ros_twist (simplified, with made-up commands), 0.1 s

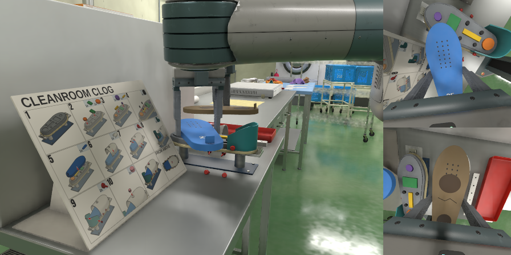R 576 -115 156, -6 0 -100, -1 -100 0, 93. L 551 175 144, 0 -1 -100, -82 -57 1, 94. Base. Camera 255 911 339, 38 -89 -23, -92 -40 1

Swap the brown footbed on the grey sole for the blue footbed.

right_twist: {linear: {x: 0.003, y: -0.269, z: -0.024}, angular: {x: 0.00, y: -0.03, z: -0.06}}
right_gripper: {position: 0.083}
left_twist: {linear: {x: 0.052, y: -0.244, z: 0.064}, angular: {x: 0.09, y: 0.12, z: 1.49}}
left_gripper: {position: 0.084}
cmd_vel: {linear: {x: 0.000, y: 0.000}, angular: {z: 0.00}}
